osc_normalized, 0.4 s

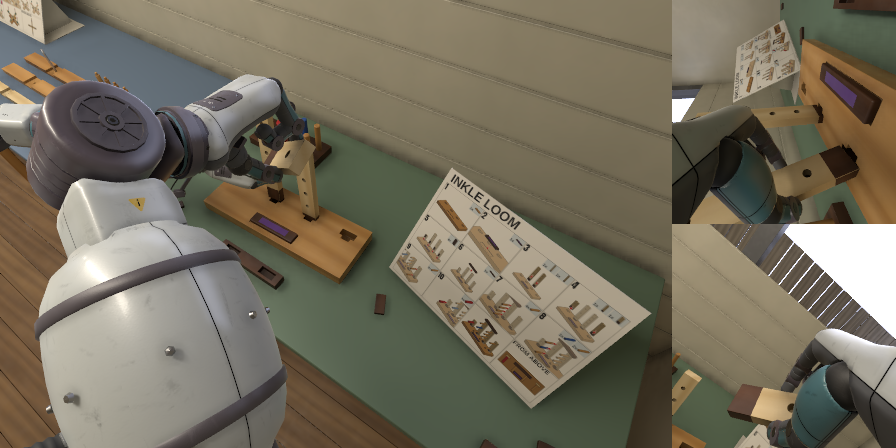R 730 -113 1277, 42 0 -91, 88 26 41, 22, tips 22 29 153, 23 87 154, 9 56 79. L 850 212 915, 83 18 -53, -27 96 -10, 23, tips 23 -28 153, 22 -86 155, 9 -56 78. Base. Camera 545 -456 1637, 36 46 -81, 76 -65 -3

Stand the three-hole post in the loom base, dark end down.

[0.000, 0.000, 0.000, 0.000, 0.000, 0.000, 0.88, 0.000, 0.000, 0.000, 0.000, 0.000, 0.000, 0.000, 0.000, 0.000, -0.054, -0.033, -0.006, 0.072, -0.133, 0.022, 0.87, 0.000, 0.000, 0.000, 0.000, 0.000, 0.000, 0.000, 0.000, 0.000, 0.000, 0.000, 0.000]
